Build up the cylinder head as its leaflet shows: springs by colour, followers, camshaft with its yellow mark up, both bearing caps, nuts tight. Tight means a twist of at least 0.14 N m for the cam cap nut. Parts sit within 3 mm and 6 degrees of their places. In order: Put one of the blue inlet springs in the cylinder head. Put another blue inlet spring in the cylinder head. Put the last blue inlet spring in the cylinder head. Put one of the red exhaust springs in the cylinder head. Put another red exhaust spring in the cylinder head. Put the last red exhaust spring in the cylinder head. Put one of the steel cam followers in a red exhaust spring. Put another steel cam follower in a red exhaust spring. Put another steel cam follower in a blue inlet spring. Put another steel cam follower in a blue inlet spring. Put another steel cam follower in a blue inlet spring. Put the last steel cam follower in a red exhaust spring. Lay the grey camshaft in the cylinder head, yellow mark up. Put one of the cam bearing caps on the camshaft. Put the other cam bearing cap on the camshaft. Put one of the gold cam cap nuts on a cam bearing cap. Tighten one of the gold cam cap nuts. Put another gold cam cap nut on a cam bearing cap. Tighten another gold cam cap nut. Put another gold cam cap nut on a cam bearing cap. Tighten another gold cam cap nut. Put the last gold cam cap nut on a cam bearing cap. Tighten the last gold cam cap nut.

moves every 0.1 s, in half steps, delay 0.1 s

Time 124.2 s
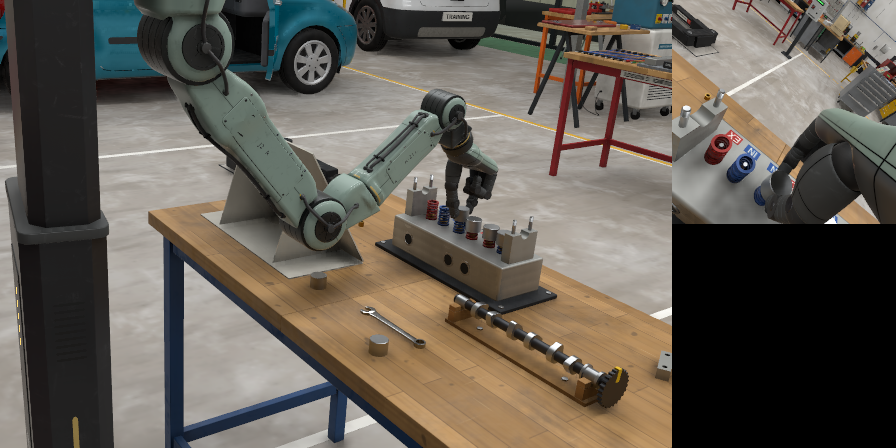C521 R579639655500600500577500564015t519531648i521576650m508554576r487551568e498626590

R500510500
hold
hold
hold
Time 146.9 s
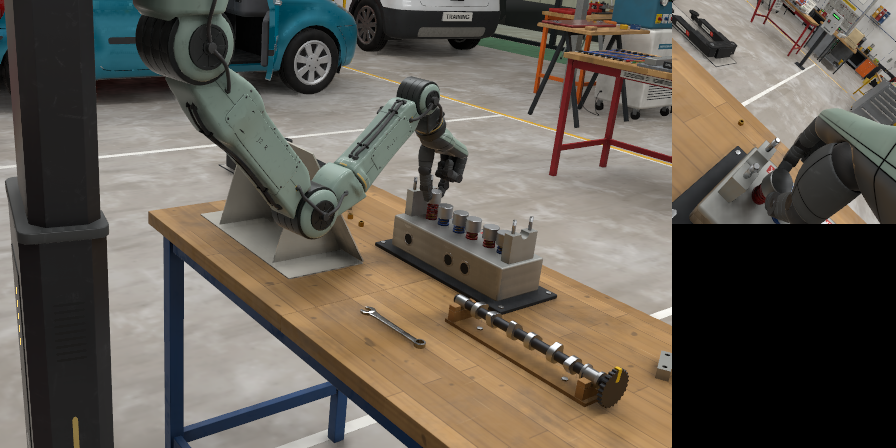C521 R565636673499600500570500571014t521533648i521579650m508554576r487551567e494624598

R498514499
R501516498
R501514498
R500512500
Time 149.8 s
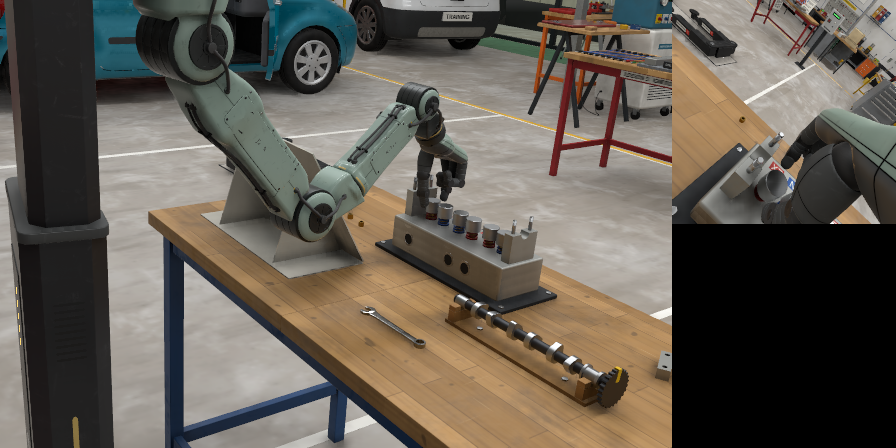C521 R565637672500600500570500571031t519522649i520591650m508552589r487548580e493625597

R506450453500504500500
R507470426499506502500
R509486410499506502500
R511490404500506500500
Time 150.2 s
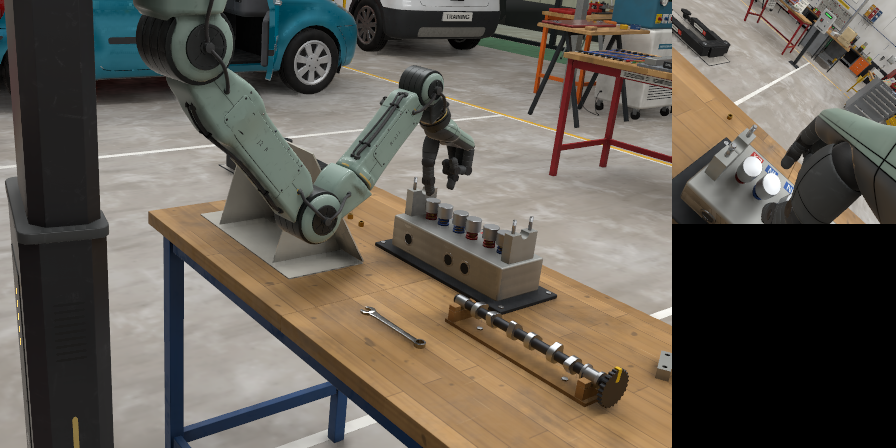C521 R567628660500600501573499569031t519522649i520591650m508552589r487548580e496625595

R513494405500506500500
R513496405499506502500
R517500404
R523502406497504501500
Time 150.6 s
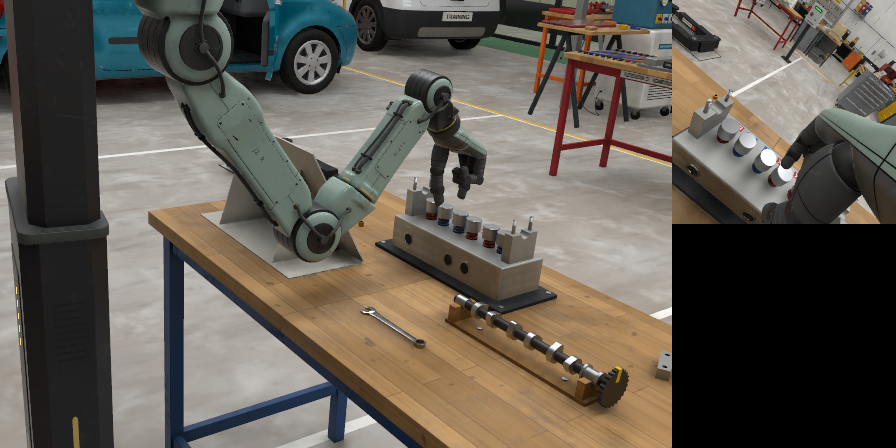C521 R569626639501600502576498565031t519522649i520591650m508552589r487548580e496629585

R527508406497504503500
R530510409497504503500
R532512410
R532516410497504501500
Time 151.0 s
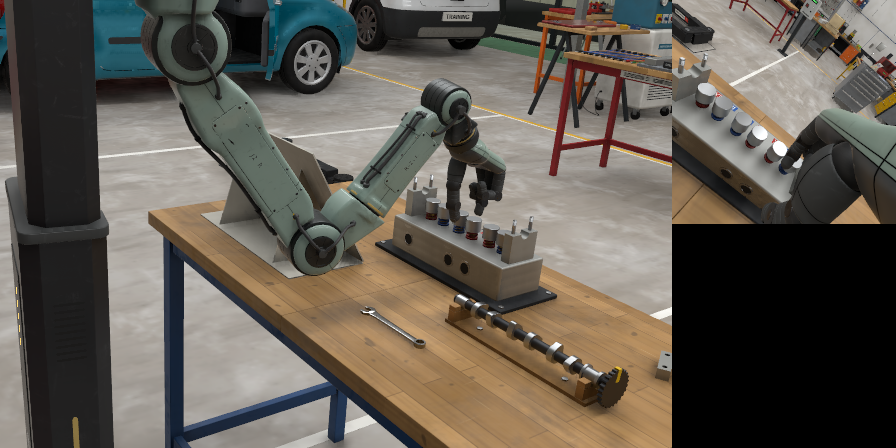C521 R575628619500600500577500563031t519522649i520591650m508552589r487548580e498631575

R534518410497504503500
R536518411
R537520413497502501500
R538522416497504501500
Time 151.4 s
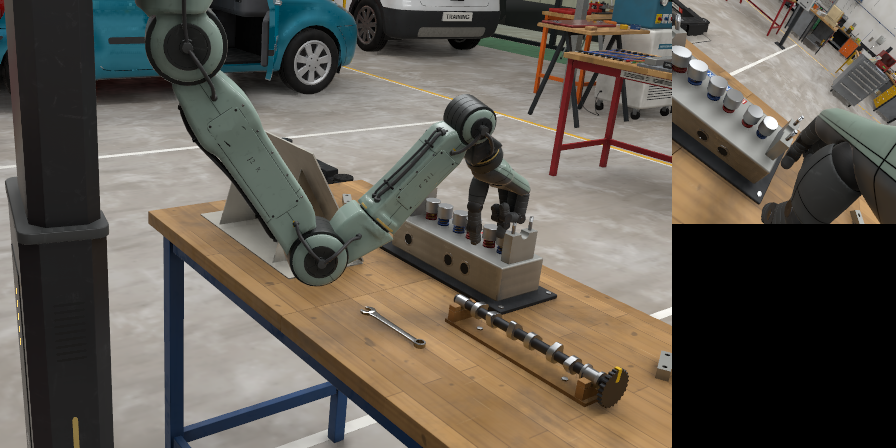C521 R583632598498600499579502562031t519522649i520591650m508552589r487548580e500632566

R536518415499504502500
R535516413499504502500
R535516413
R535518413497502501500
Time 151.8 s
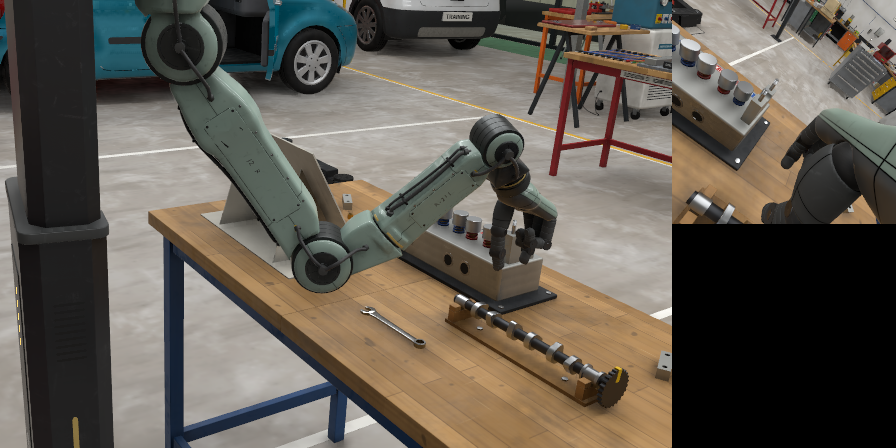C521 R591636579496600499580504560031t519522649i520591650m508552589r487548580e503631557

R535520413497504501500
R536518415
R534514423498502499500
R528512433497502501500
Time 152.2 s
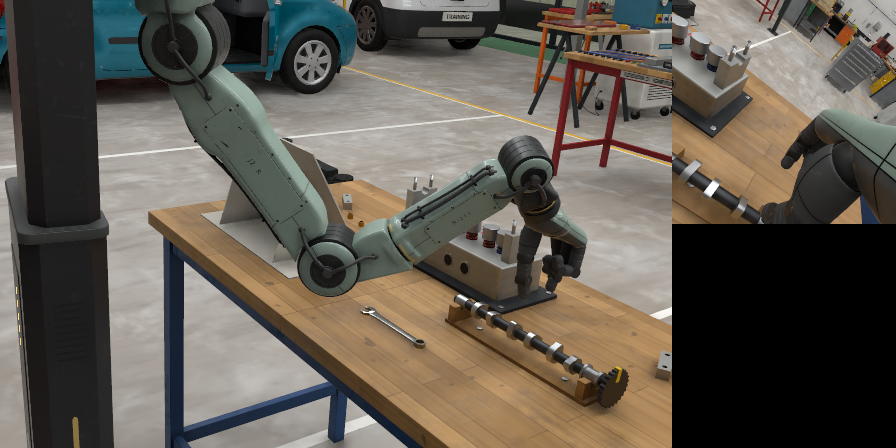C521 R599640560495600498581505558031t519522649i520591650m508552589r487548580e507628548

R520510450
R512506466498502499500
R504504482
hold
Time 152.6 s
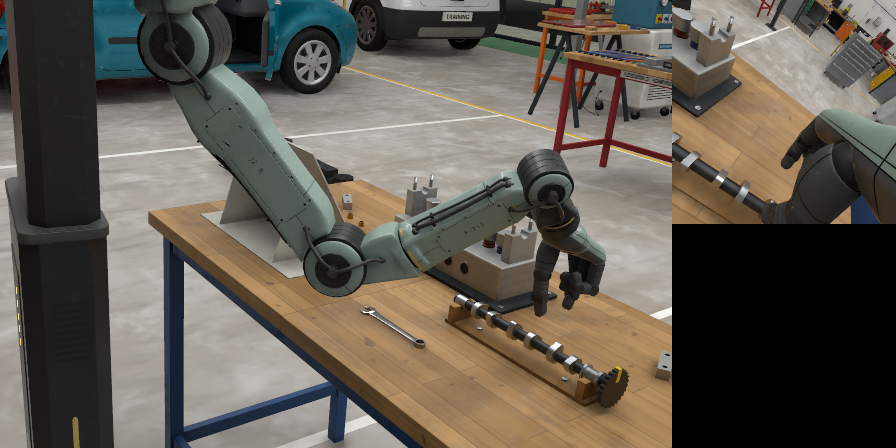C521 R602642550494600497582506557031t519522649i520591650m508552589r487548580e509625543

R499500502
hold
hold
R500500500
Rt500499500i500502500m500500501
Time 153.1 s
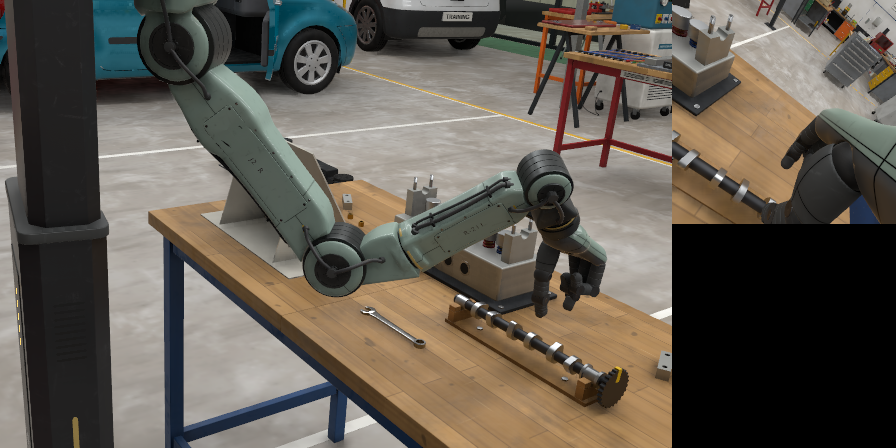C521 R602642550494600497582506557031t519522649i520591650m508552589r487548580e509625543

Rt500492502i501511502m499501514
Rt500480502i505519502m498512538
Rt500473500i509527500m499546554
Rt500475497i507522497m501562543
Ri506514497m502551518
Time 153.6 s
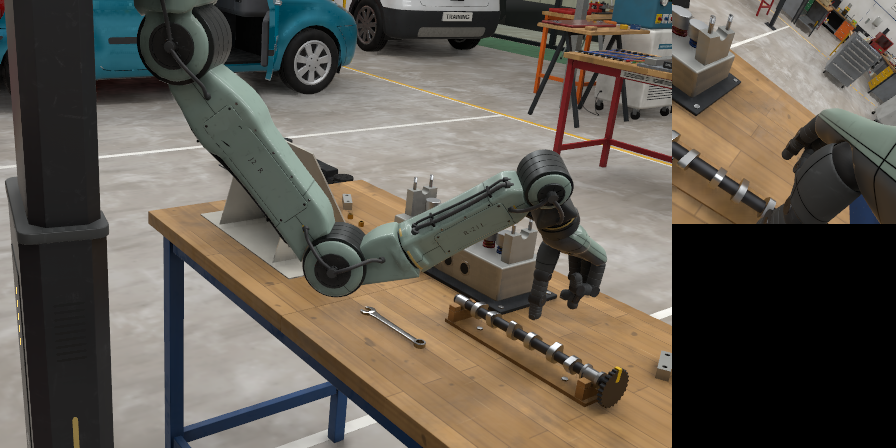C521 R602642550494600497582506557069t519501651i525612652m506567631r487548580e509625543

Rm501530502
Rm500515499
hold
R498506499t500503501i500493501m500492500
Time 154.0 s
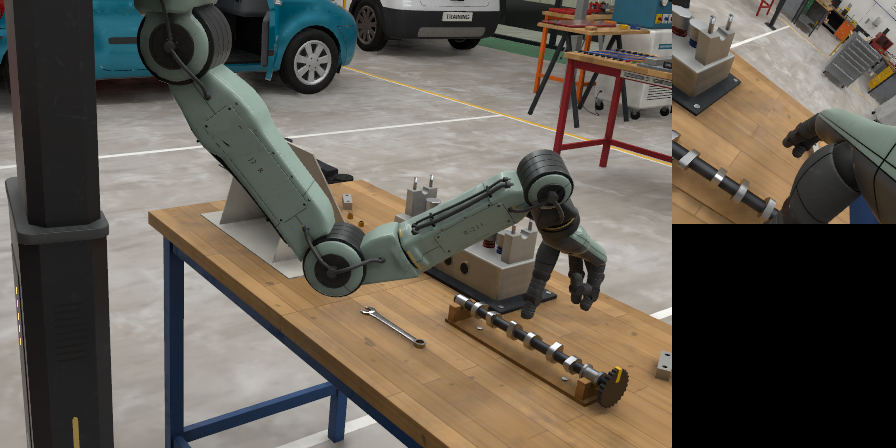C521 R602642550494600497582506557115t519487647i531625649m508623650r487548580e509625543

R496516499497500501500t500507501i500490501m500487500
R494530498t500510501i500489500m500488500
R492544499497500503500t500510500i500490500m500491500
R492550499t500510500i500490500m500491500
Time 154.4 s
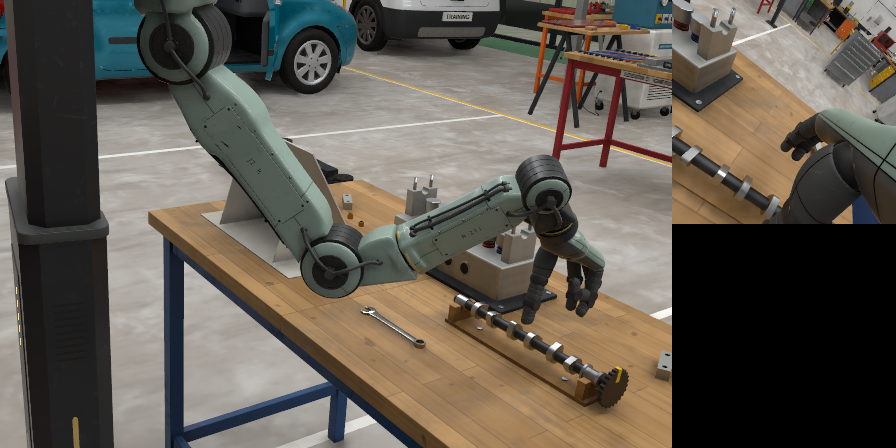C521 R602646550494600496582507557100t519494649i531615650m508613650r487548580e508626544

R496544501499500502500t500510500i500490500m500490500
R496538499t500510500i500490500m500490500
R496536499t500511500i500489500m500489500
R496532501t500511500i500489500m500490500
